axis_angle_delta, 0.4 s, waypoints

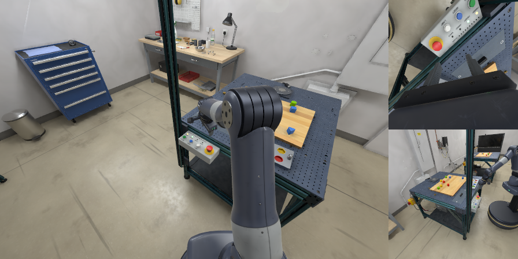R 635 81 125, 36 -8 -93, 83 49 28, 62. Base. Head 0 43. Camera 24 154 691, 73 0 -68, 0 -100 0

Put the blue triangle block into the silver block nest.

position: 4.4 -7.0 -0.6; rotation: 0.41 -0.20 -0.89 26.1
